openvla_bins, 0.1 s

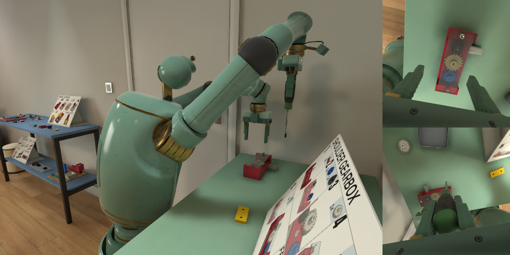R 339 -118 727, 1 97 22, -54 20 -82, 29. L 281 48 923, 0 98 22, 82 13 -56, 75. Base. Camera 399, -2 -98 -22

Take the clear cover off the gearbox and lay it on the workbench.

128 128 128 128 128 128 47 132 126 128 128 128 128 174 128 128 128
